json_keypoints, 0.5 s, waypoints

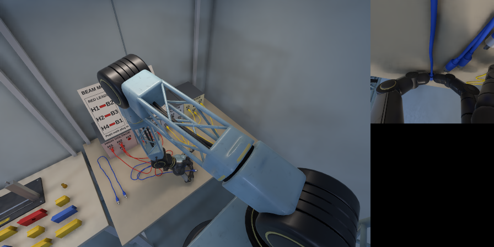R 472 -109 10, -30 -57 -77, 78 -61 14, 6, tips 0 -18 157, 30 126 156, 0 12 161, -30 127 154. Camera 142 217 952, 51 -42 -75, -64 -77 0
{"arm": {"points": [507.9, -40.8, 101.9, 461.9, -100.9, 7.8, 482.3, -116.7, 11.6], "thumb": [0.0, -17.5, 157.4], "index": [30.3, 126.0, 155.7], "middle": [0.0, 11.9, 160.7], "ring": [-30.3, 127.0, 154.5]}}

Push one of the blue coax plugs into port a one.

{"arm": {"points": [517.0, 2.7, 254.2, 474.0, -90.6, 191.4, 492.4, -98.2, 193.2], "thumb": [0.0, -3.1, 148.4], "index": [30.3, 126.4, 155.3], "middle": [0.0, -13.7, 142.9], "ring": [-30.3, 127.4, 154.2]}}
